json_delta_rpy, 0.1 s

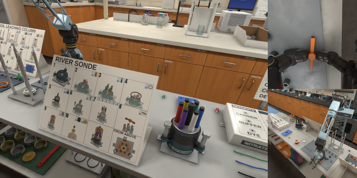R 901 51 10, 0 0 -100, 89 -46 0, 13, tips 0 -20 157, 30 103 172, 0 16 159, -30 103 172. Base. Camera 3 -413 480, 86 6 -51, 11 -99 6

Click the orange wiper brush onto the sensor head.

{"arm": {"position": {"x": 0.1, "y": 0.0, "z": 0.6}, "grip": 0.00}}
